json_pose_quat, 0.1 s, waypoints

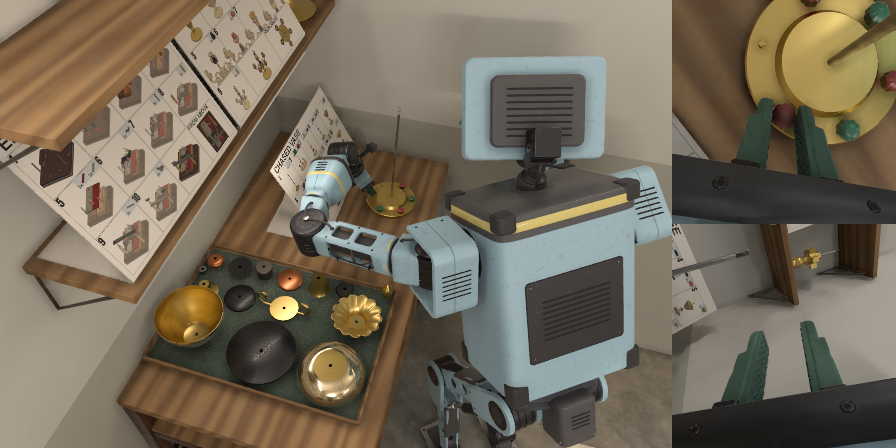R 477 -34 341, 62 70 34, -23 -25 94, 29. L 580 204 47, 5 -46 -88, -99 -11 0, 20. Base. Camera -591 700 1274, 64 -21 -74, -32 -95 -1
{"right": {"position": [0.477, -0.034, 0.341], "rotation": [0.291, 0.204, 0.537, 0.765], "gripper": 0.029}, "left": {"position": [0.580, 0.204, 0.047], "rotation": [0.161, 0.725, -0.646, 0.179], "gripper": 0.020}, "base": [0.000, 0.000, 0.000]}

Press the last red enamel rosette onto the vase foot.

{"left": {"position": [0.580, 0.204, 0.038], "gripper": 0.000}, "base": [0.000, 0.000, -0.001]}
